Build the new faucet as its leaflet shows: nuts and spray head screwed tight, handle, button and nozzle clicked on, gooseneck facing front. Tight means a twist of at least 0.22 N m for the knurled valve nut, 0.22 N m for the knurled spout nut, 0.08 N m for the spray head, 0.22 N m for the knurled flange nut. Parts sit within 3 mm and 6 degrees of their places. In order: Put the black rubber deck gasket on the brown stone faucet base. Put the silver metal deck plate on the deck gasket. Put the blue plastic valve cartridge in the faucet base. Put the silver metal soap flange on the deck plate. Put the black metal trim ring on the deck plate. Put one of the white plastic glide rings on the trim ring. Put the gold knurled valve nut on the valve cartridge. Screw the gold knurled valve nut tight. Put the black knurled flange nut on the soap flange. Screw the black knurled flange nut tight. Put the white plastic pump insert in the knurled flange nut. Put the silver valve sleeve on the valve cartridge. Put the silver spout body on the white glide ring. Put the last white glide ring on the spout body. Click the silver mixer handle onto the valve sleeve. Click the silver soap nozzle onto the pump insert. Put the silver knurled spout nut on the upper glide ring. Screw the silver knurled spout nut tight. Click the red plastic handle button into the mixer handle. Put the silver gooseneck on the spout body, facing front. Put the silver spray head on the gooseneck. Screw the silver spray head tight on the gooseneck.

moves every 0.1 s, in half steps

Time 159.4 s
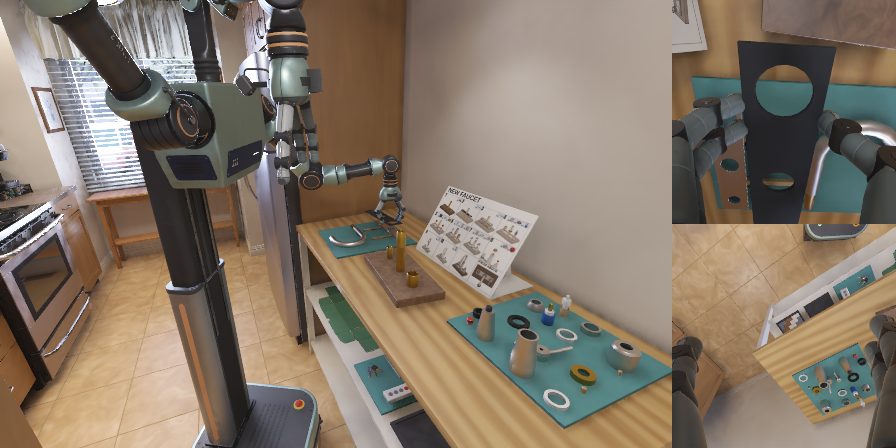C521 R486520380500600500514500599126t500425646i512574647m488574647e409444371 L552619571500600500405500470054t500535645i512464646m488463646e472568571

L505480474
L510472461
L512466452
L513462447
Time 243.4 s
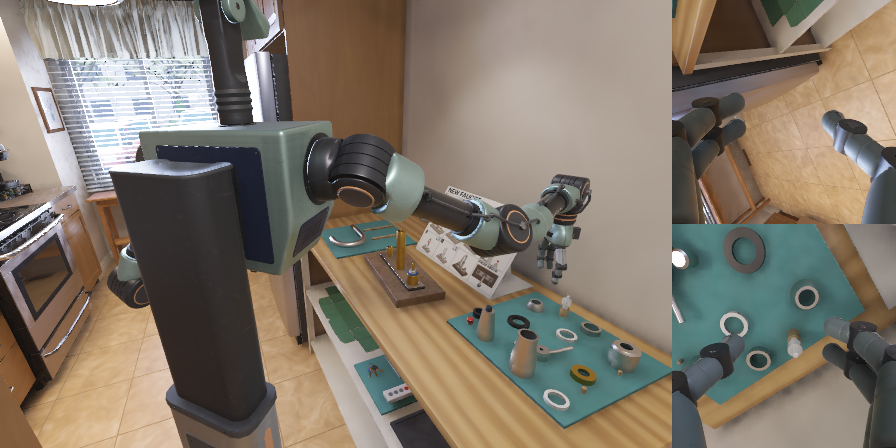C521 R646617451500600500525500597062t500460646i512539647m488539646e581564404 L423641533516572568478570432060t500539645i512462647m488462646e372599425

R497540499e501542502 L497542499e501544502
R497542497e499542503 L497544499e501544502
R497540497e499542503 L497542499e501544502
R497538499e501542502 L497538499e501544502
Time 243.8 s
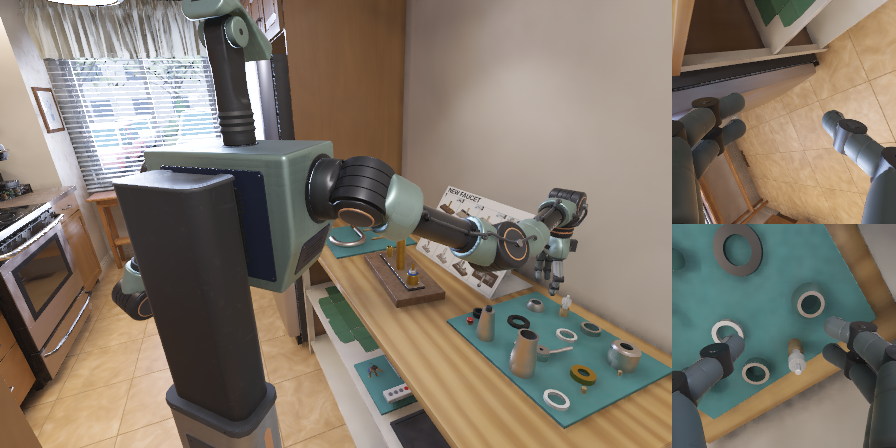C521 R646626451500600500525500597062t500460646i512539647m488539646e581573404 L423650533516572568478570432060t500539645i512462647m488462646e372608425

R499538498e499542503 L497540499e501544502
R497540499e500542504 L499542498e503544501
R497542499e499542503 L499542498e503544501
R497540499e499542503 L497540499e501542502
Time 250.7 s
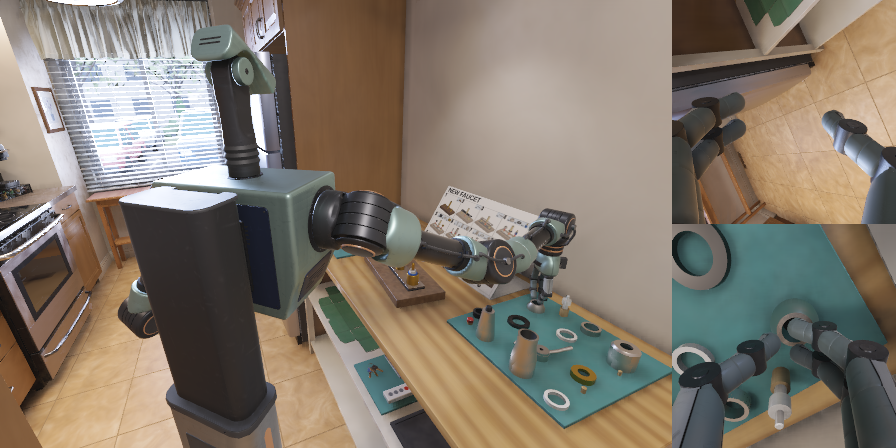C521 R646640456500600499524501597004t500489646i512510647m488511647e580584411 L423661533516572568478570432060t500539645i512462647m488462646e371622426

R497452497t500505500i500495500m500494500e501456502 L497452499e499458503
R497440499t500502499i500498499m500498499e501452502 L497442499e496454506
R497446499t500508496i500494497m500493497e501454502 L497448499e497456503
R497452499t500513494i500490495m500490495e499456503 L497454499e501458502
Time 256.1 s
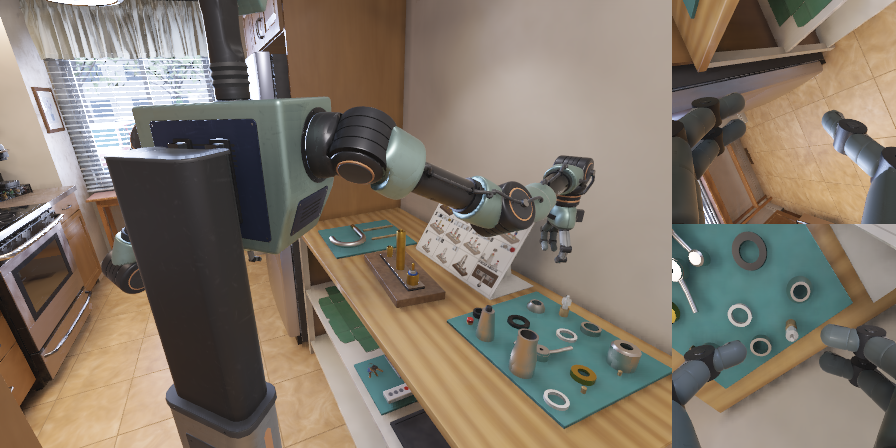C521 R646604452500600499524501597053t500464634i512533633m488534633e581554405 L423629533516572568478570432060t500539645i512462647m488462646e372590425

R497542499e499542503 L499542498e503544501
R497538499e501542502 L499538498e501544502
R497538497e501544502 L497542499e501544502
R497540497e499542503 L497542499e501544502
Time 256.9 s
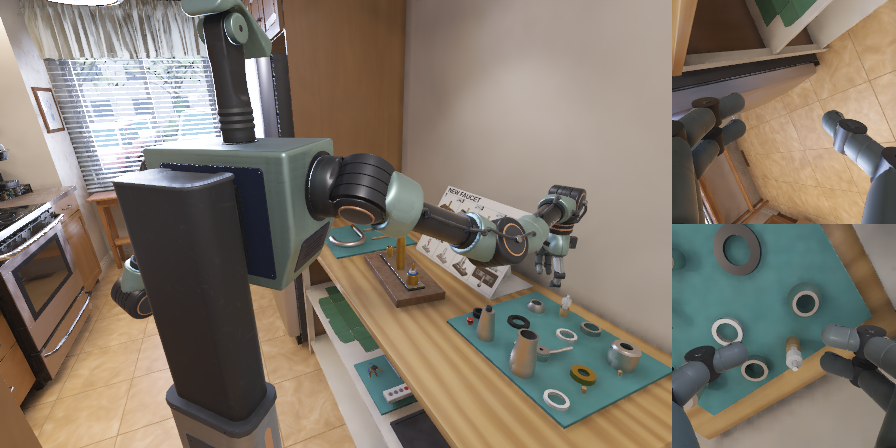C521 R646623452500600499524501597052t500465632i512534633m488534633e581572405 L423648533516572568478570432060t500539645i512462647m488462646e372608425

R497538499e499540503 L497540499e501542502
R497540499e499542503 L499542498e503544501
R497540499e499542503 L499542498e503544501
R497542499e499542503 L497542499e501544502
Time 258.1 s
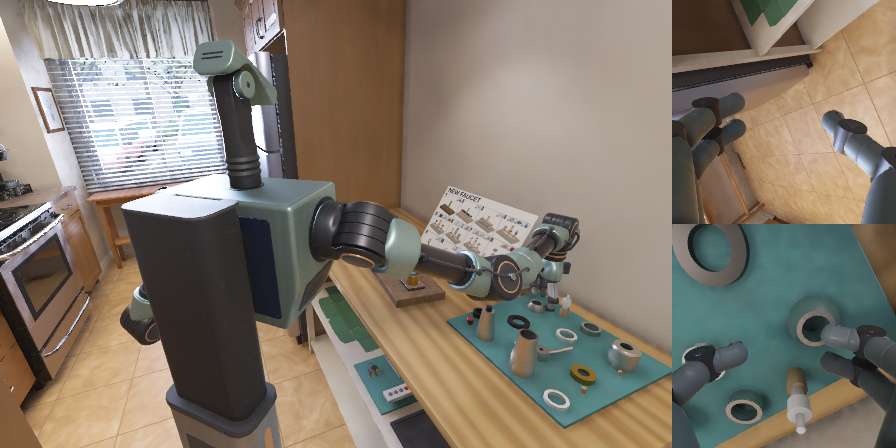C521 R646642451500600499524501597052t500465632i512534633m488534633e581592405 L423668533516572568478570432060t500539645i512462647m488462646e371628426

hold
R500502504
R500506511i500499500m500499500
R499510518t500501499m500499499
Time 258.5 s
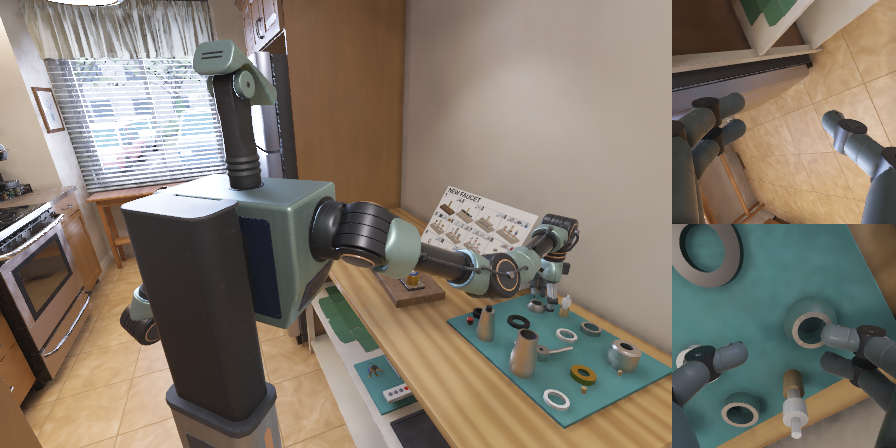C521 R646644453500600499525501597052t500465632i512533633m488534633e581591407 L423668533516572568478570432060t500539645i512462647m488462646e371628426

R499512520
R499510520
R501508517
R501506513t500500499i500500499
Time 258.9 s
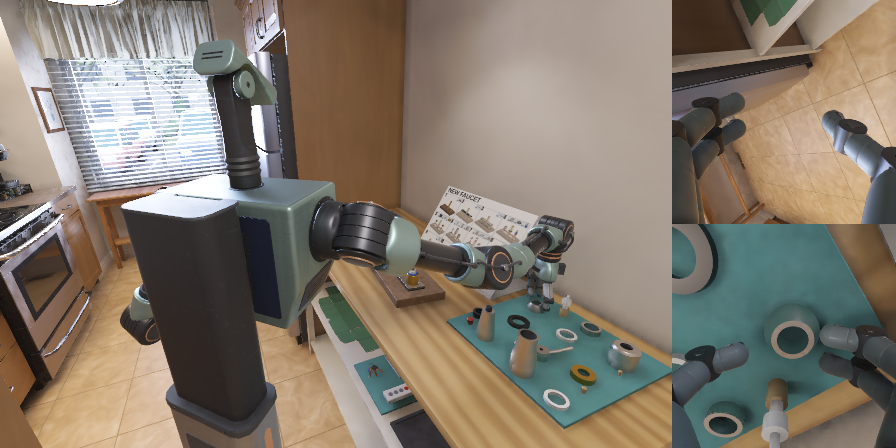C521 R646646457500600499524501597050t500466632i512533633m488533632e580589412 L423668533516572568478570432060t500539645i512462647m488462646e371628426

R499504509
hold
hold
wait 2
R497500499
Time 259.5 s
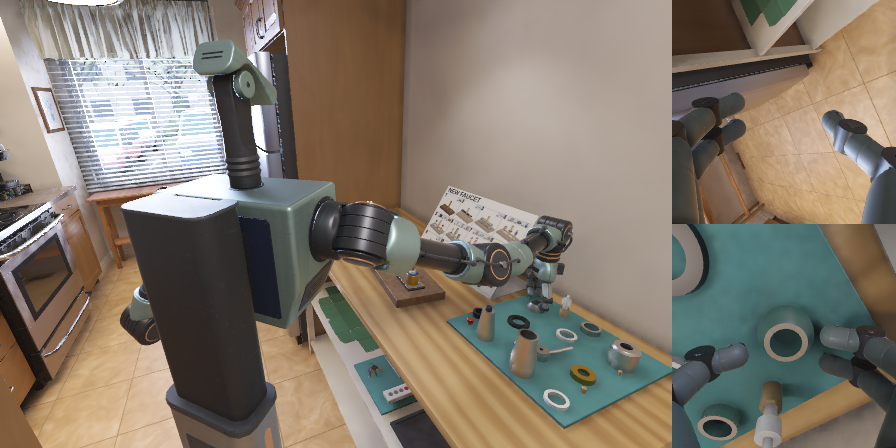C521 R647647458500600499524501597050t500466631i512533632m488533632e580588414 L423668533516572568478570432060t500539645i512462647m488462646e371628425

R497504499
R497506499
R497508499
R497508499
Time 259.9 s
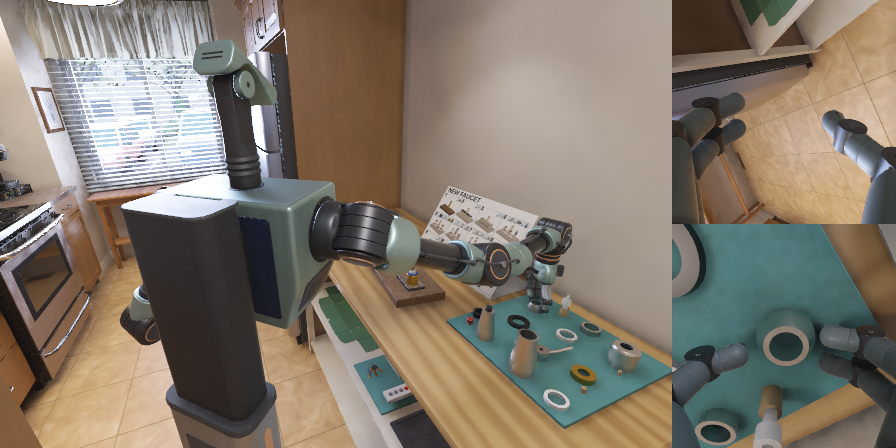C521 R647649458500600499524501597050t500466631i512533632m488533632e580588415 L423668533516572568478570432060t500539645i512462647m488462646e371628425

R496508500
R497508497
R497508497
R497508499
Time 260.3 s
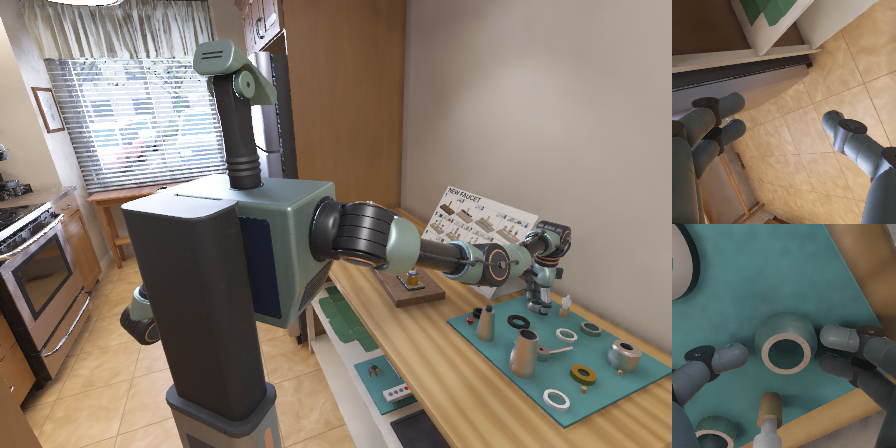C521 R646651458500600499524501597050t500466631i512533632m488533632e580588415 L423668533516572568478570432060t500539645i512462647m488462646e371628425

R497508499
R499506498
R499506498
R497504499
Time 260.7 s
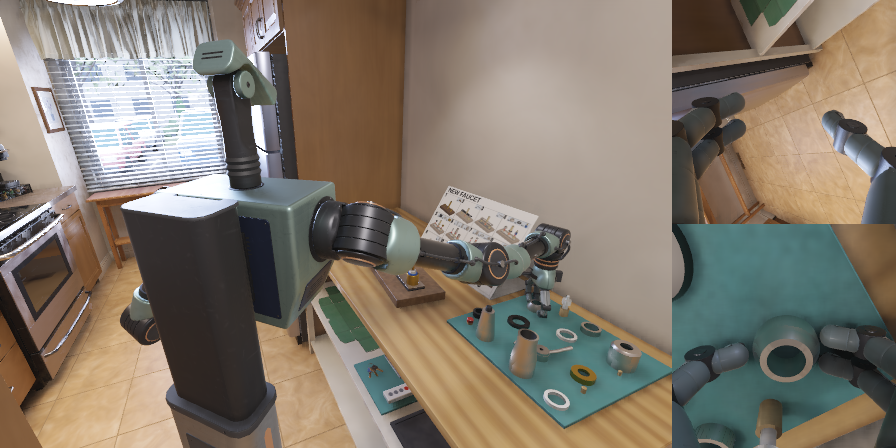C521 R647653458500600499524501597050t500466631i512533632m488533632e580588416 L423668533516572568478570432060t500539645i512462647m488462646e371628425

R496502500
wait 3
R497502497
Ri500501501
R497504497
hold
hold
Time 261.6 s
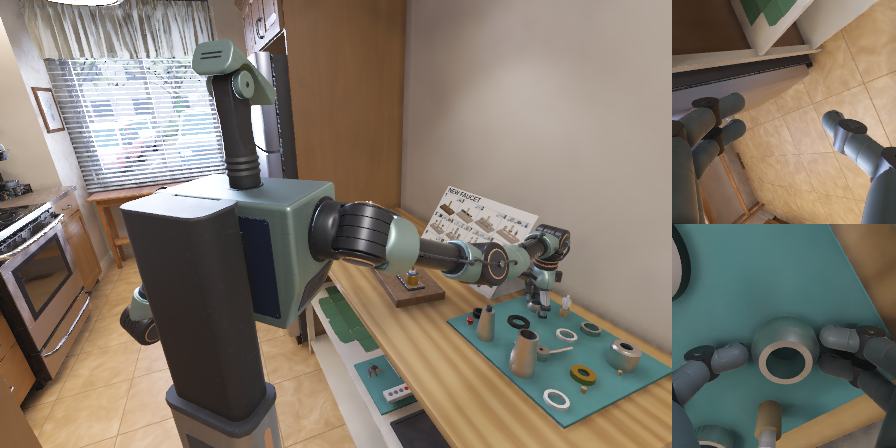C521 R647653458500600500525500597050t500466630i512533632m488533632e580588415 L423668533516572568478570432060t500539645i512462647m488462646e371628426

Rt500505499i500495499m500495499
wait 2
R497502497i500495500m500495500
Ri500500501m500495500
R497502497t500504499i500499500m500499500
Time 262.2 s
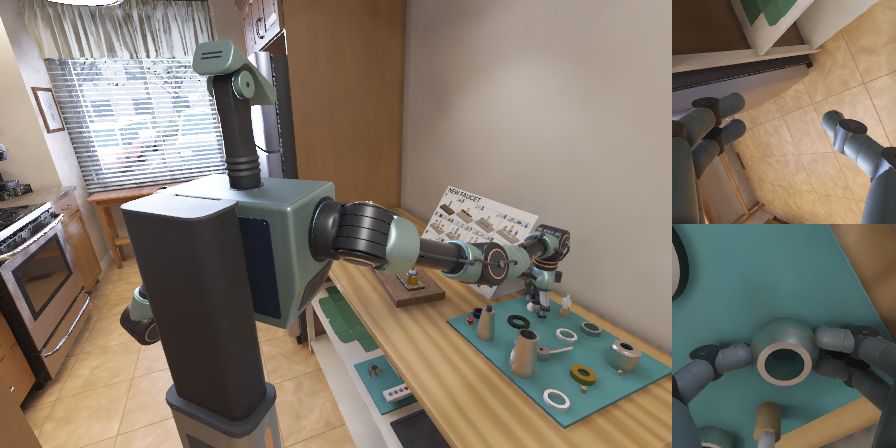C521 R647653458500600500524500597042t500469630i512529631m488528631e580588416 L423668533516572568478570432060t500539645i512462647m488462646e371628426

R497504497t500508498i500496499m500497499
Rt500512496i500493498m500494498
hold
Ri500492498m500493498
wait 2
R497496499
R497490497
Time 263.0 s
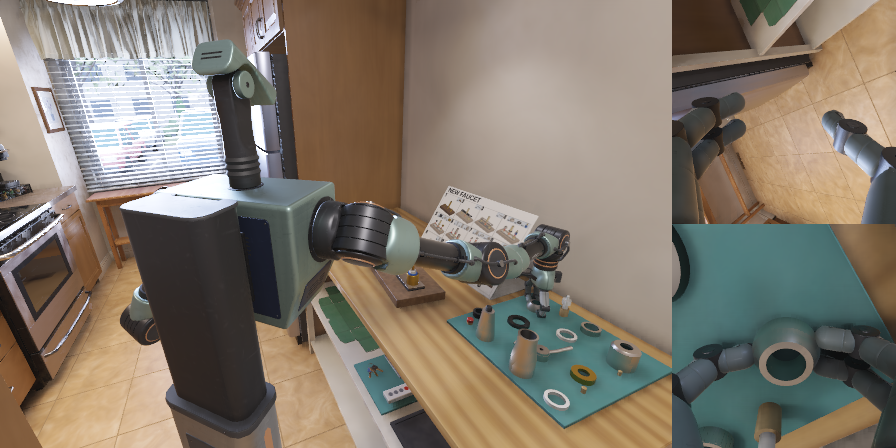C521 R646653458500600499524501597040t500471630i512529630m488528630e580588416 L423668533516572568478570432060t500539645i512462647m488462646e371628426

R497480497
R497472493
R495470489
R495474483
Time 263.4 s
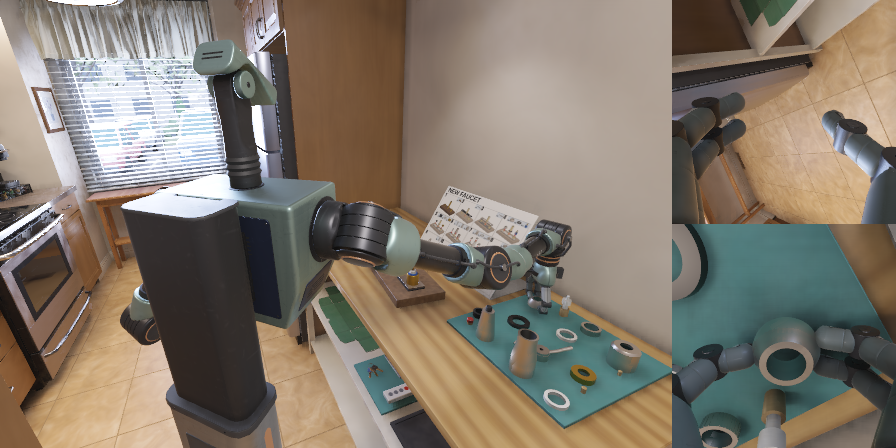C521 R646649457500600499524501597040t500472630i512529630m488528630e580589413 L423668533516572568478570432060t500539645i512462647m488462646e371628425

R496476480
R493480477
R493482479
R493484483
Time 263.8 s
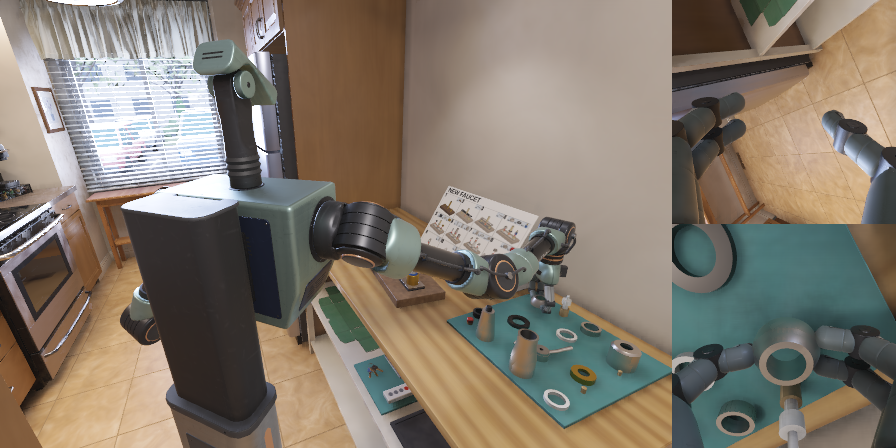C521 R646646453500600499524501597040t500472630i512529630m488528630e581592407 L423668533516572568478570432060t500539645i512462647m488462646e371628426

R495486487
R496490491
R496492495
hold
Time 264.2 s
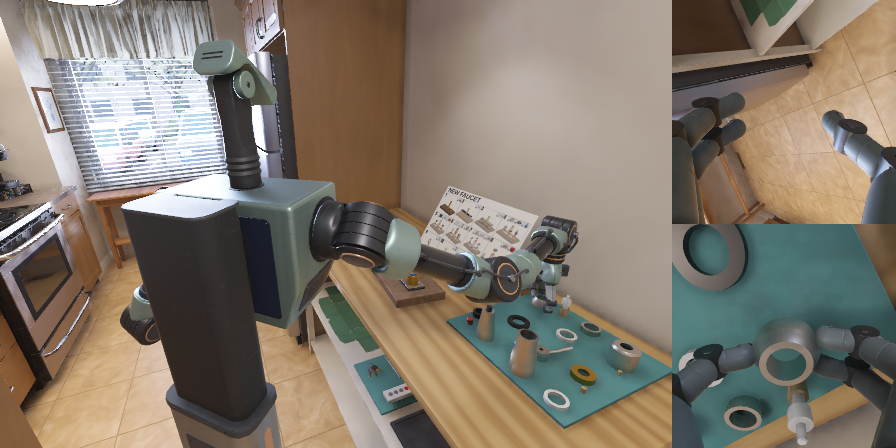C521 R645644452500600499524501597040t500472630i512529630m488528630e581592405 L423668533516572568478570432060t500539645i512462647m488462646e371628426

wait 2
R497494499 L499496498
R497486499e501488502 L499488498e503490501
R497472499e501474502 L497476499e503476501
R497460499e501462502 L497464499e503462501
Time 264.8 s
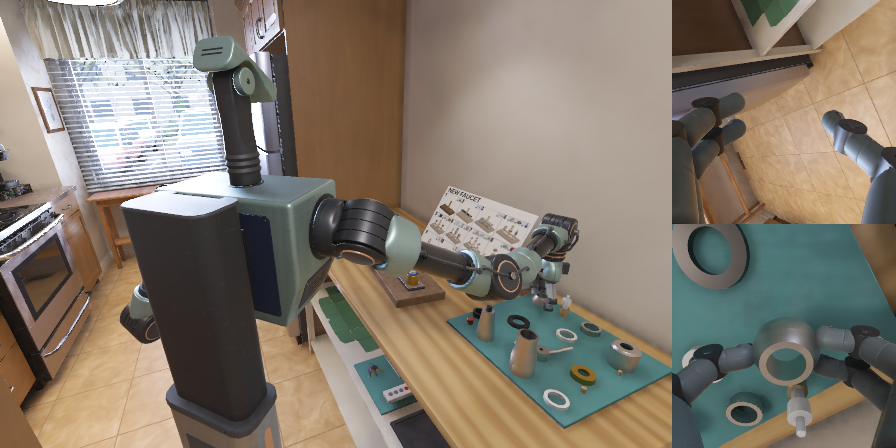C521 R645642452500600499524501597040t500472630i512529630m488528630e581590405 L423665533516572568478570432060t500539645i512462647m488462646e371625425

R497450497e501456502 L497454499e501458502
R497442497e503454501 L497446499e497456503
R497442499e503452501 L497444499e498456505
R497450499e501454502 L497452499e499458503
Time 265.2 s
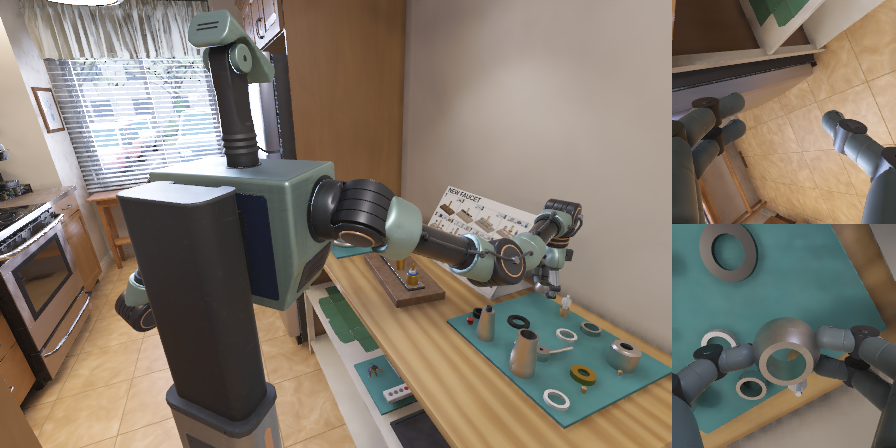C521 R645631452500600499524501597040t500472630i512529630m488528630e581581404 L423655533516572568478570432060t500539645i512462647m488462646e371616426

R497454499e499456503 L497456499e501458502
R497454499e501456502 L497456499e503458501
R497452499e501456502 L497456499e503458501
R497456499e499458503 L497460499e503460501
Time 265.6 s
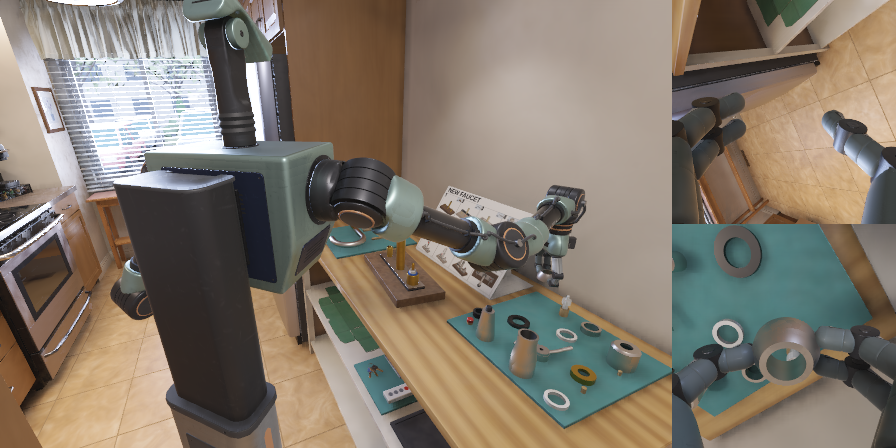C521 R645622452500600499524501597040t500472630i512529630m488528630e581572404 L423646533516572568478570432060t500539645i512462647m488462646e371607426

R497456499e499458503 L497458499e503460501
R497454499e499456503 L497458499e503460501
R497454499e501456502 L497456499e503458501
R497454497e501456502 L497456499e503458501
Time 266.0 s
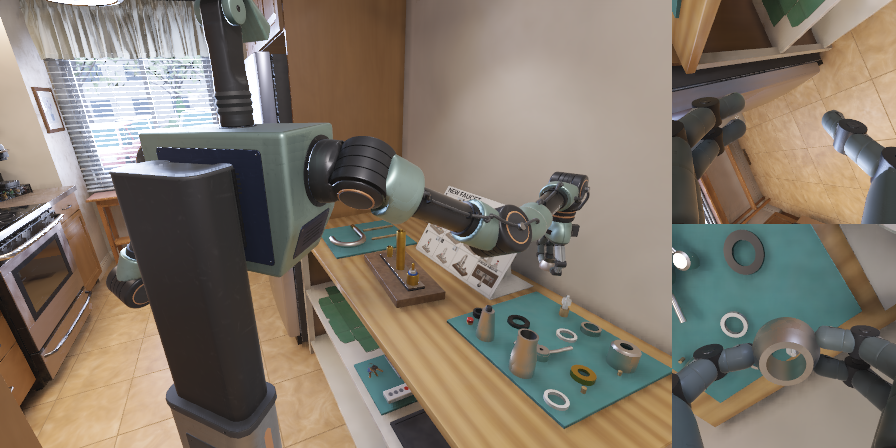C521 R645613452500600499524501597040t500472630i512529630m488528630e581563405 L423637533516572568478570432060t500539645i512462647m488462646e371598426

R497454497e501456502 L497456499e503458501
R497454499e501456502 L497458499e503458501
R497454499e499456503 L497456499e503458501
R497458499e499458503 L497462499e504460500
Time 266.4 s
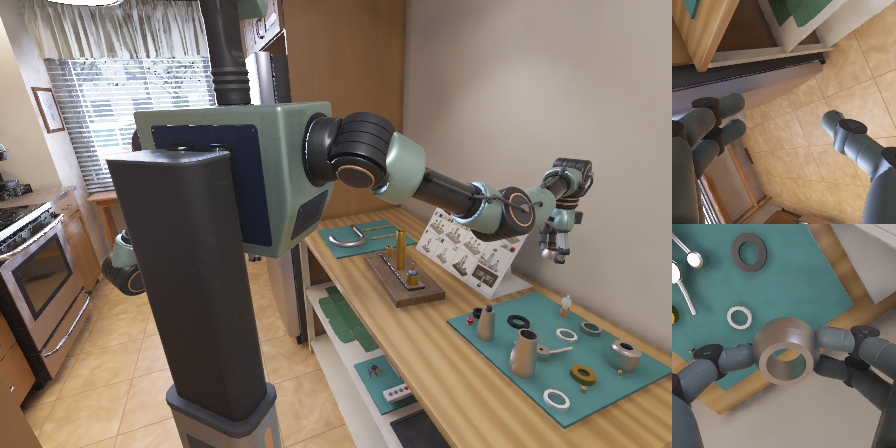C521 R645604452500600499524501597040t500472630i512529630m488528630e581554405 L423628533516572568478570432060t500539645i512462647m488462646e371589426

R497468497e499462503 L497470499e507462497
R497482499 L497484499
R496492500
hold
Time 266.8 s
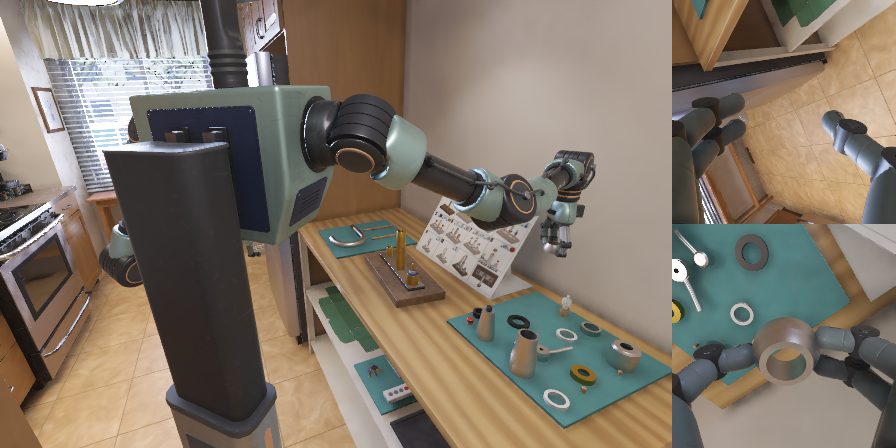C521 R645601451500600499524501597040t500472630i512529630m488528630e581549405 L423624533516572568478570432060t500539645i512462647m488462646e371584425

hold
R497494497
hold
R491494504
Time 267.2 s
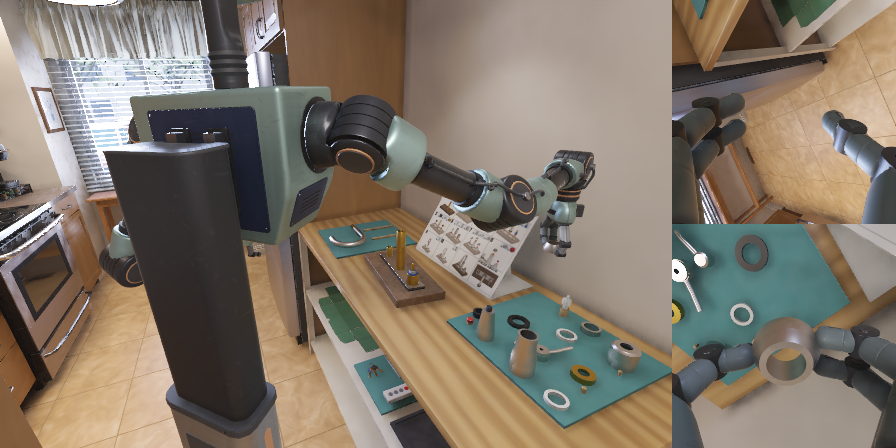C521 R645601452500600499524501597040t500472630i512529630m488528630e581549405 L423624533516572568478570432060t500539645i512462647m488462646e371584425

R477494518
R461492538 L497498499
R447490554
R437488563
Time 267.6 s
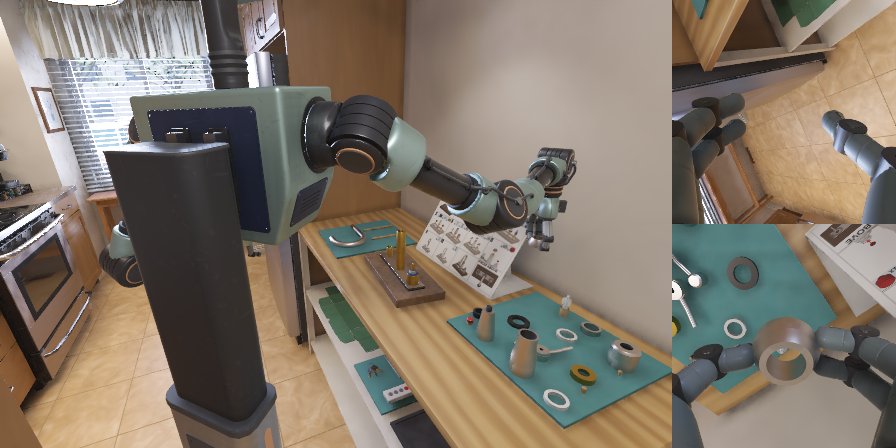C521 R637600461500600499524501597040t500472630i512529630m488528630e579552407 L423624533516572568478570432060t500539645i512462647m488462646e371584425

R433490562
R435492562
R436492561
R439490562
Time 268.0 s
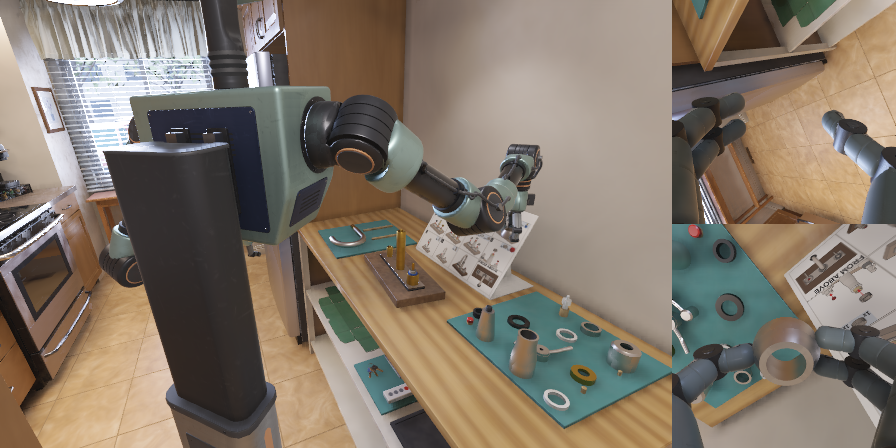C521 R624599474500600499524501597040t500472630i512529630m488528630e573556415 L423624533516572568478570432060t500539645i512462647m488462646e371584425

R442492559
R443496556501506502500
R442498554500516500500
R444496549500524500500
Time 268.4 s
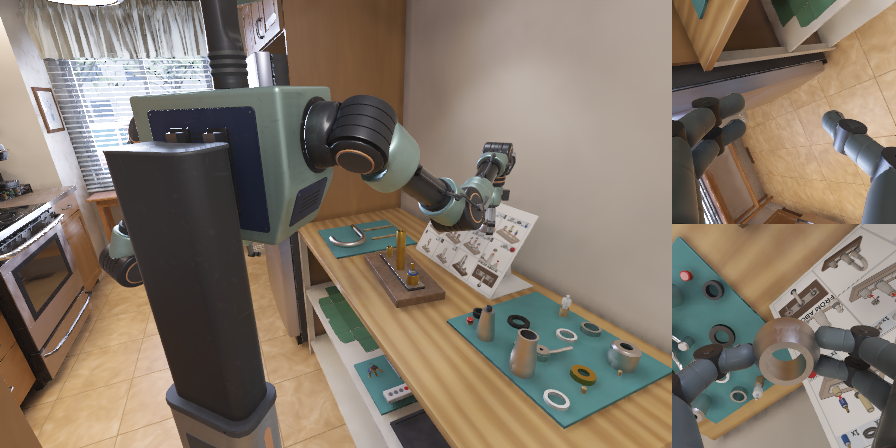C521 R613599486500600499532501595040t500472630i512529630m488528630e567558423 L423624533516572568478570432060t500539645i512462647m488462646e371584425

R444494547502528499500
R446494542502530499500
R445496540502532499500
R444496543500532500500
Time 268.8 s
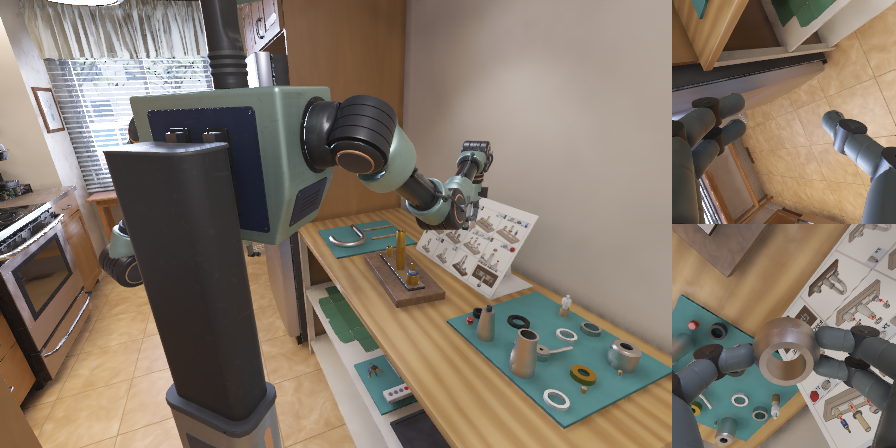C521 R601598496500600500552500585040t500472630i512529630m488528630e560560430 L423624533516572568478570432060t500539645i512462647m488462646e371584425

R442496543500532500500
R442494543500532500500
R444494543503532501500
R443494545503532501500
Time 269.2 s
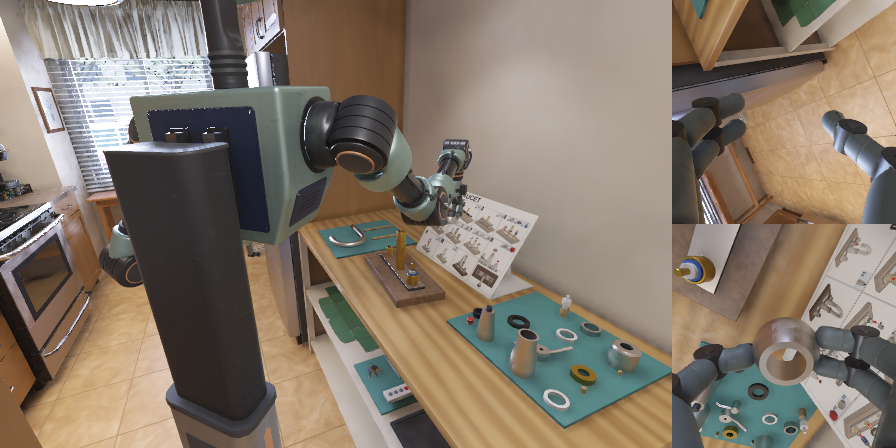C521 R590598505500600500570500571040t500472630i512529630m488528630e552560437 L423624533516572568478570432060t500539645i512462647m488462646e371584425

R444496543500530500500
R442496543500530500500
R443498545502532499500
R439498547502526499500
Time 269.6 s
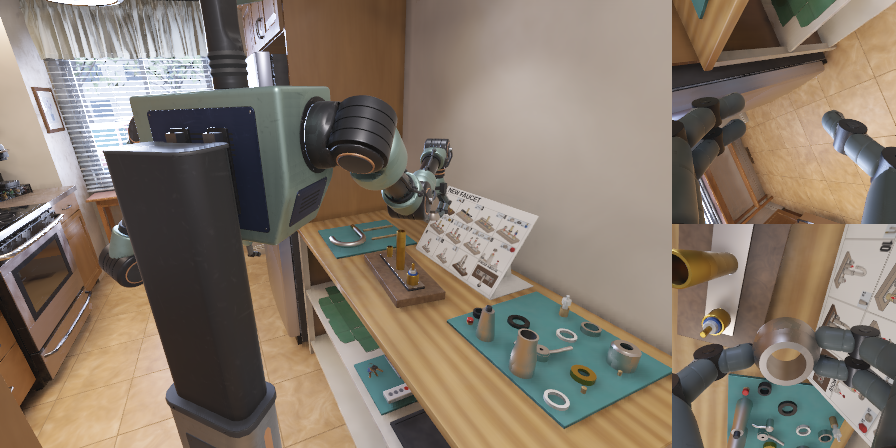C521 R578598515500600501584500554040t500472630i512529630m488528630e545558444 L423624533516572568478570432060t500539645i512462647m488462646e371584425

R435498546500516500500
R432496545
R432496545
R432494545502500499500
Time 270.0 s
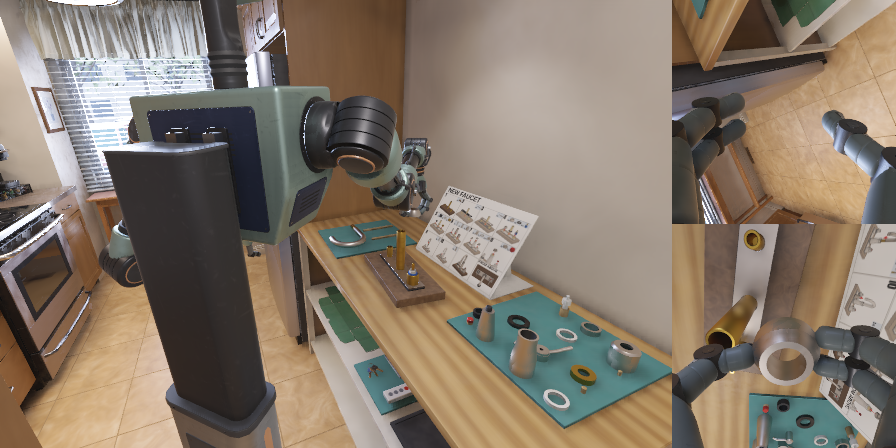C521 R564598526500600500587500550040t500472630i512529630m488528630e536553451 L423624533516572568478570432060t500539645i512462647m488462646e371584425

R428496547
R431496543
R436496539
R449496530
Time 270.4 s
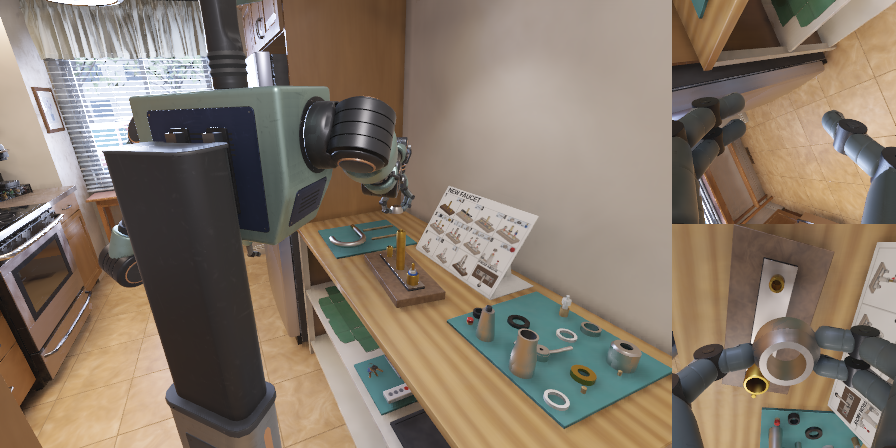C521 R550598535500600500587499550040t500472630i512529630m488528630e529546457 L423624533516572568478570432060t500539645i512462647m488462646e371584425

R463498520
R480498510
R490496502
R499496498
